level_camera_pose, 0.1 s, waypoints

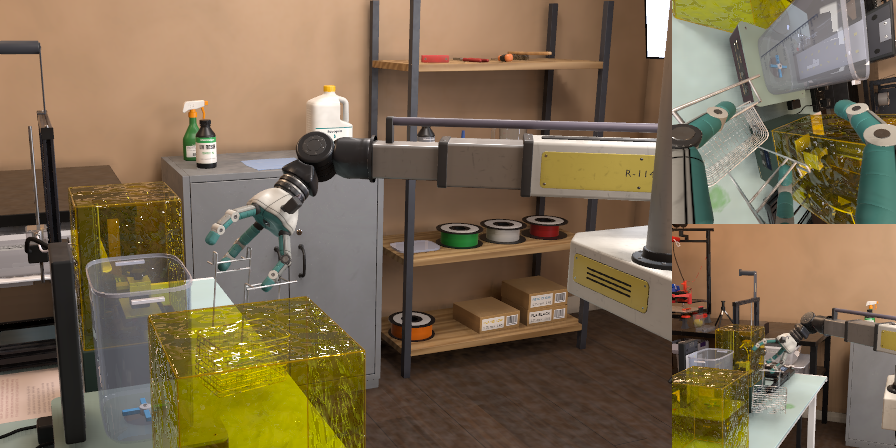R -169 387 1310, -56 66 -51, -83 -43 35, 112, tips 0 -68 147, 61 35 147, -46 29 146. Camera 650, 0 24 97, 100 0 0
R458597578444566449417457535112t500500500i500500500m500500500

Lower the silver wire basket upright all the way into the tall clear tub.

R458597578444565449417457536097t500507501m507493499
